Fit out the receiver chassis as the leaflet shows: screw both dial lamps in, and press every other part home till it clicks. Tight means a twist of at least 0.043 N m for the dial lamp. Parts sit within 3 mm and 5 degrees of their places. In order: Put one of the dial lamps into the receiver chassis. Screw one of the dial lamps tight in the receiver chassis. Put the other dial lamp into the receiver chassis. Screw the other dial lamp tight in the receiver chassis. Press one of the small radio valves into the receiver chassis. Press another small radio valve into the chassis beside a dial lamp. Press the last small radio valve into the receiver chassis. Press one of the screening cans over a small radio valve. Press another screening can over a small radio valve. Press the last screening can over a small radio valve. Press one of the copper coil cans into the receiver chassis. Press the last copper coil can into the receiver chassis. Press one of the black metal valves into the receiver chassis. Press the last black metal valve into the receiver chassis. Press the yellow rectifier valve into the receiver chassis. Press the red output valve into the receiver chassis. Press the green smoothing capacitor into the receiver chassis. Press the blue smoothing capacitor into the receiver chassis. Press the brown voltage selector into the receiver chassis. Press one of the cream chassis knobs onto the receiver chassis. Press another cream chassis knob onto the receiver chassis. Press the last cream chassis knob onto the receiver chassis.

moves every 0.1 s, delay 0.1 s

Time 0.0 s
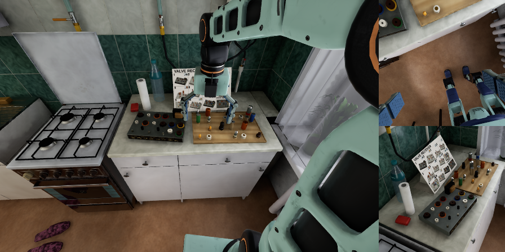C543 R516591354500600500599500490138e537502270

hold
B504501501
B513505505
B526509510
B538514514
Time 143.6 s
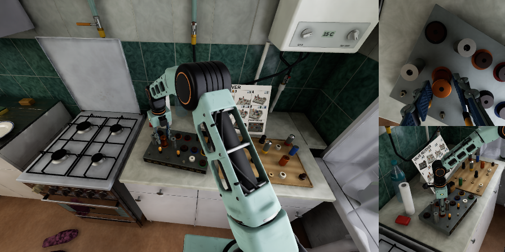C543 R466652387500600500585500552043e507539322

R501475500
R505463499
R513460498500500500506
R531466495499501500500
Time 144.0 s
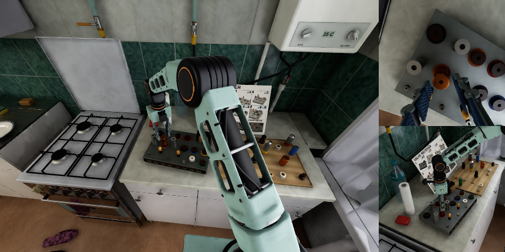C543 R467640387499600501585500552043e510532318

R548477491
R557488489500502500500
R559496488
R560501488499501499500
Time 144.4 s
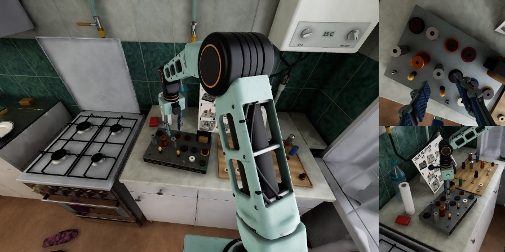C543 R488632383499600501586500550049e522521310

R561503489499502499500
R560505490
R561506490
R562507491499501500500
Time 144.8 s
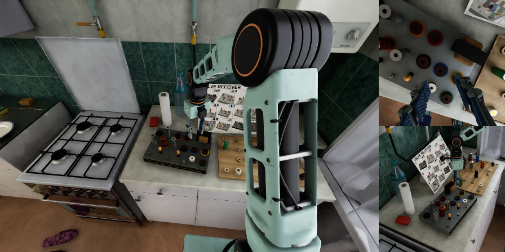C543 R512633379499600501587500549049e531517306

R562506492499502500500
R562506491500502499500
R561506490500502499500
R560506491
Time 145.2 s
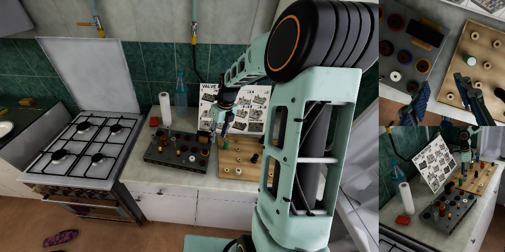C543 R539636375499600500588501547049e541515303

R562507490500501499500
R561508489500502499500
R560508488
R559508489500501500500
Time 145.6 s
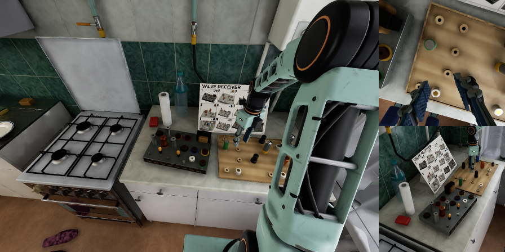C543 R569639370499600500589500545049e554516302

R560508489500502500500
R560507489
R560506490500502499500
R558507491
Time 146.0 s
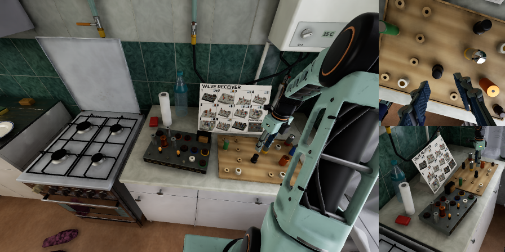C543 R592642365499600500590501543049e562519302

R553510492500501499500
R544512493500502499500
R536513494
R522512497
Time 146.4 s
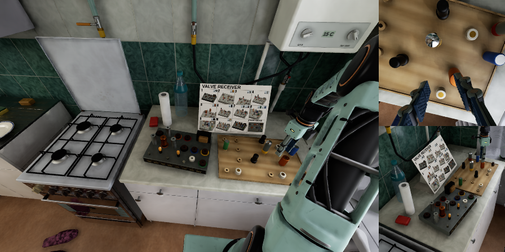C543 R617647361499600500591501541049e576526304

R510511499500501499500
hold
R500502500
hold
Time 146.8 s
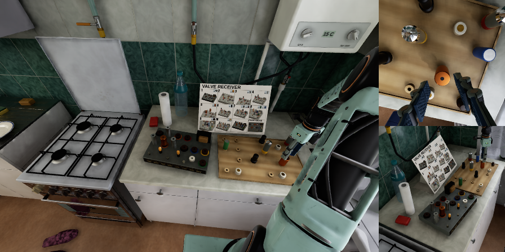C543 R621651361500600500592500540049e578528305

hold
R500509501
R500518502
R501522502
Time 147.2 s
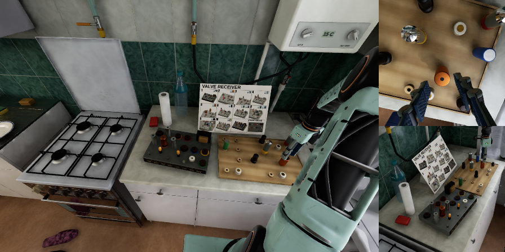C543 R621652361500600500592500540049e578529306

R501520501
R501515500
R500508500
R500503500
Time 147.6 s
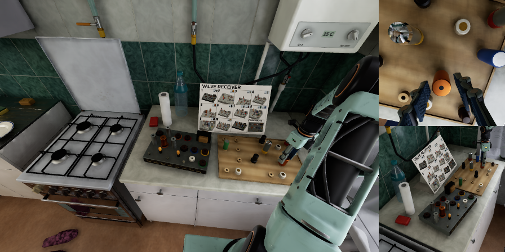C543 R622660361500600500592500540049e580533309

hold
hold
R500500500500500500460
R500500500500500500460
R500500500500500500460
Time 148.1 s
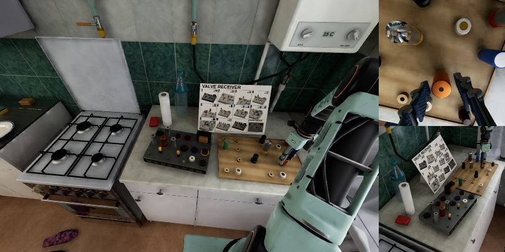C543 R622661361500600500592500540048e581534309

R500500500500500500460
hold
hold
hold
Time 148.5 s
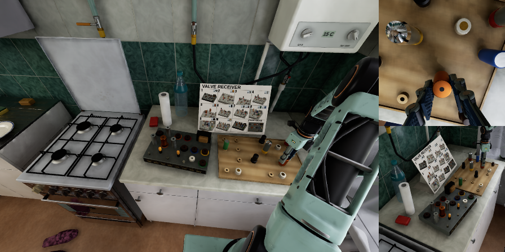C543 R622661361500600500592500540031e581534309

hold
R500490500
R498480501
R490472503
R479470506500499501500
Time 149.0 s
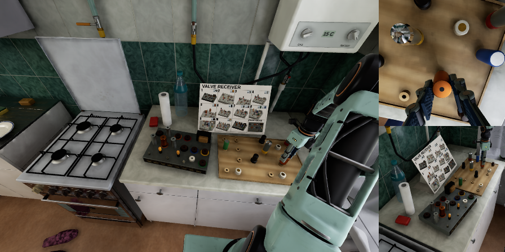C543 R621657361500600500592500540031e579531308

R464471511500498500500
R452475516500498500500
R444482518499498500500
R441488518499498501500
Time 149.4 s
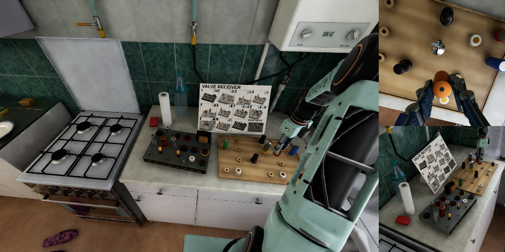C543 R604644367500600501591499542031e566522305

R440491516500498501500
R441492515500498501500
R439492515500498501500
R439492516500498500500
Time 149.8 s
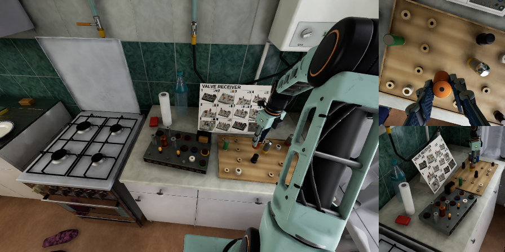C543 R578640374500600500590500545031e555519306

R441493517500498500500
R441493518500498501500
R441493518500498501500
R441492518500498500500
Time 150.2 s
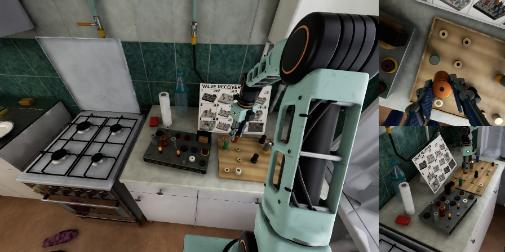C543 R555637380500600500588500547031e547519308

R441492518500498500500
R440492519500498501500
R440495519501498501500
R441499518501498501500
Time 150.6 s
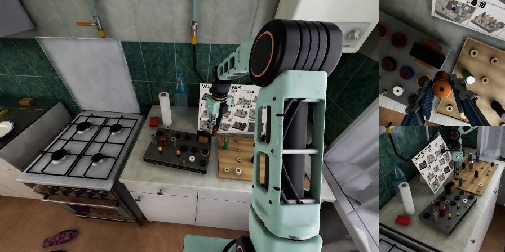C543 R529633389500600499587500549031e537521312

R442502518500498500500
R442505519500498500500
R444511518501498501500
R449517516501498501500
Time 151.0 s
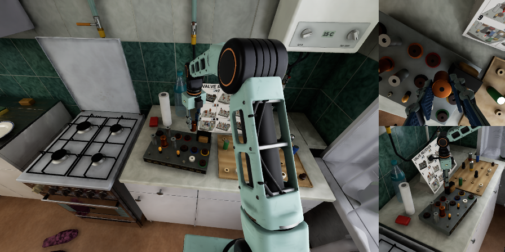C543 R503634397500600499585500552031e525529320

R462522511501498501500
R474526507501498500500
R488523503
R496516502501499501500
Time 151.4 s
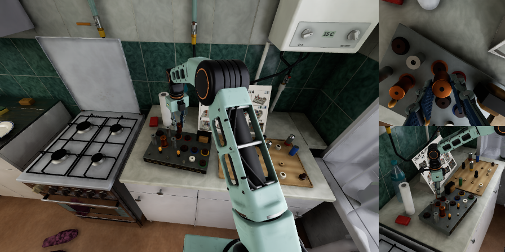C543 R484644402500600499584500555031e516542327

R499509500
R500503500
hold
hold
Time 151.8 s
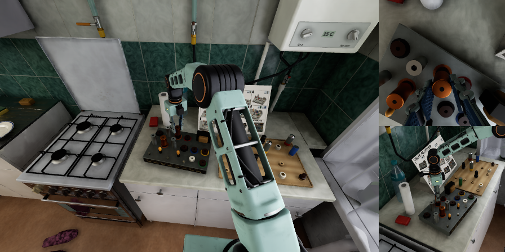C543 R484648402499600500583500555031e516542328

R501500500
R501502500
R501503501
R500505501
R500505501
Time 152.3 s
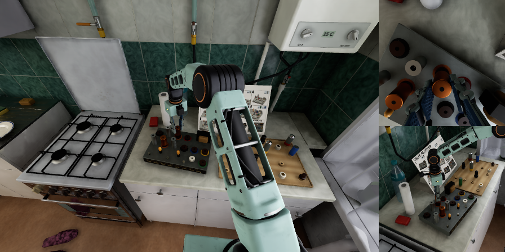C543 R484649402499600500583500555031e516543328

R500505500
R500505500
R500506500
R501506500
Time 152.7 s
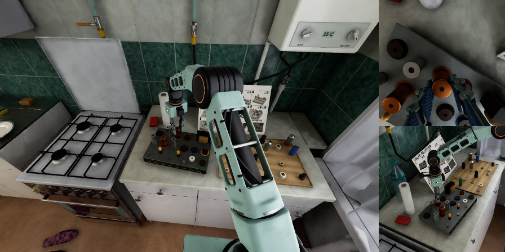C543 R484651403499600500583500555031e515544329

R501506500
R501507500
R501509500
R501511500
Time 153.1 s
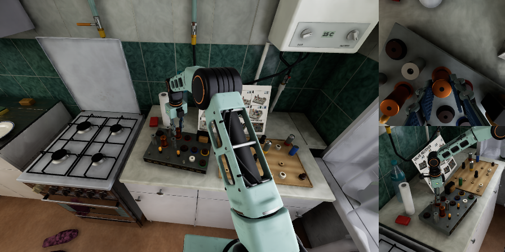C543 R484652403499600501583500555031e515545330

R500501501
hold
hold
hold
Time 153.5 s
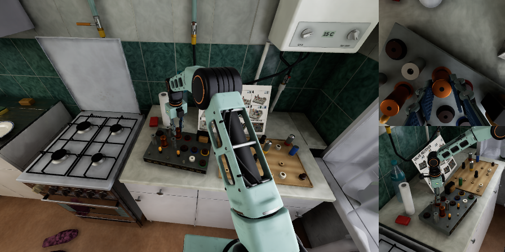C543 R484652403500600500583500555031e515545329

hold
hold
R501501501500500500515
R501501500500500500512
hold
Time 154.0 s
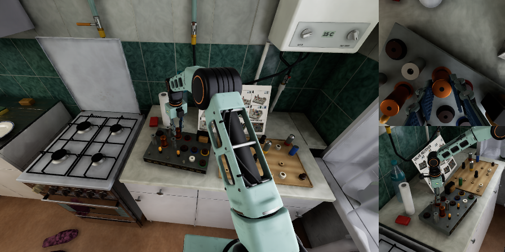C543 R484652403500600500583500555038e515545329

hold
hold
hold
R499488501
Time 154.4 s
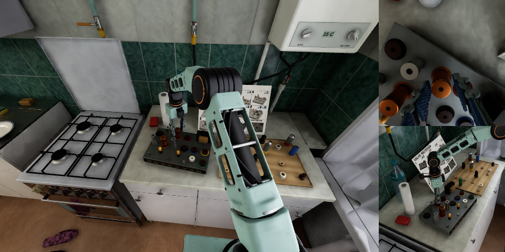C543 R484652403500600500583500555043e515545329

R500476501
R504465499
R512462495
R531470487501500501500
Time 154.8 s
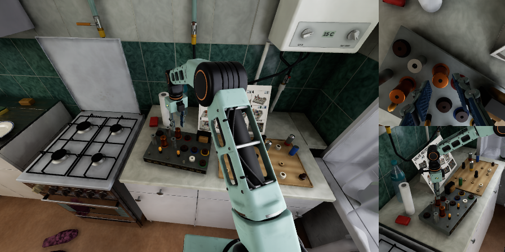C543 R486641402499600501583500555043e517541327

R551483480502500501500
R562495477501500501500
R561502477501500501500
R560506478501501501500
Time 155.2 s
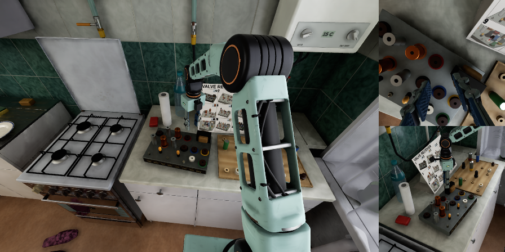C543 R507635394498600503583500555043e528526317

R560507478501501501500
R561508478
R561509477501500501500
R561509478
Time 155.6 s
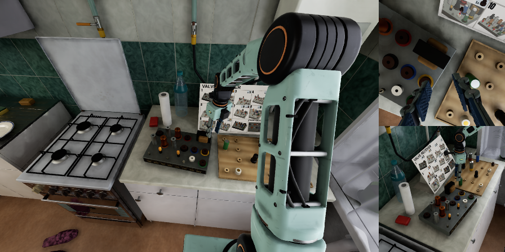C543 R534638384496600505584500555043e540519309

R562509480501500500500
R560510481501501501500
R559510479501501501500
R557508478502500500500
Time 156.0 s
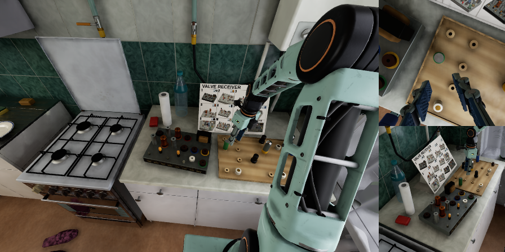C543 R561642375494600508584501554043e552517303

R552508479502500500500
R543511483501501501500
R532514488501501501500
R520514493501500500500
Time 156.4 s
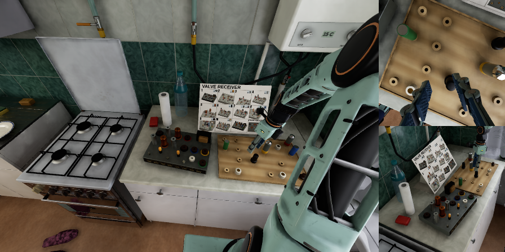C543 R583648366492599511584501554043e565518299

R509511496501500500500
R503506499
hold
hold
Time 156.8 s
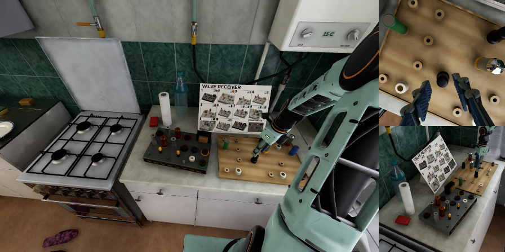C543 R586651365492599512584501554043e568519300

hold
R500508500
R500517499
R500521499
